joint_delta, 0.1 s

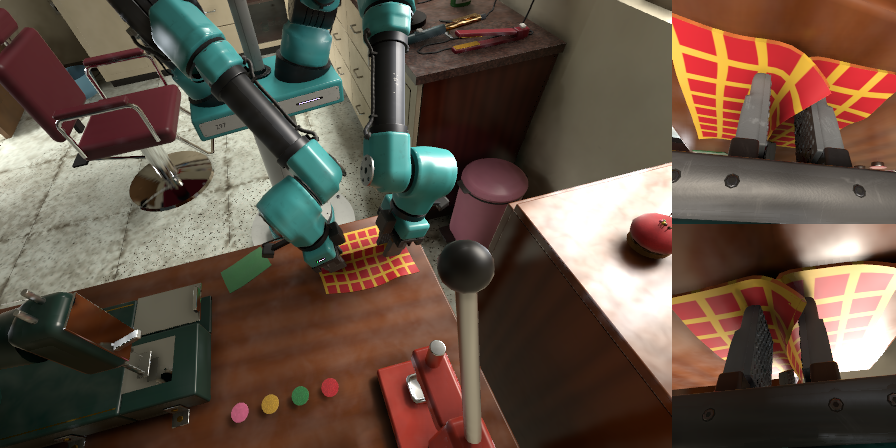R joints -16 67 72 -4 41 -66, 741 9 19, 2 30 -95, -100 10 1, 22. L joints -5 63 72 -1 45 -83, 753 127 19, 1 -34 -94, 100 3 0, 21. Camera 1113 -47 599, -62 12 -78, 32 94 -11

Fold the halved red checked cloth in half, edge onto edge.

R501503497503504498490 L501505496500505497490
